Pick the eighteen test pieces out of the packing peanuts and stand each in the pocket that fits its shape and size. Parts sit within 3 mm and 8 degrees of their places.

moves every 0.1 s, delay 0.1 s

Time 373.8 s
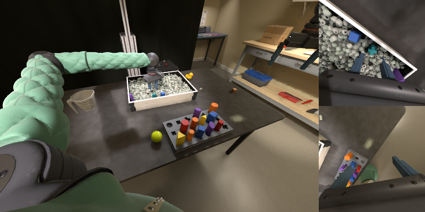C543 R647551375497600499593502463110e679549261 L488615418502600501418502442043e372548369 E524542

hold
hold
hold
hold
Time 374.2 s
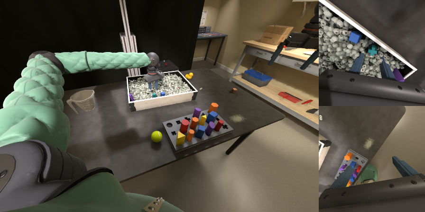C543 R647551375497600499593502463110e679549261 L488615418502600501418502442043e372548369 E524542

hold
hold
hold
hold
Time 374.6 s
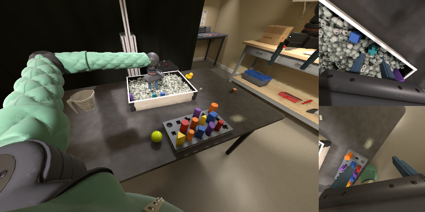C543 R647551375497600499593502463110e679549261 L488615418502600501418502442043e372548369 E524542

hold
hold
hold
hold
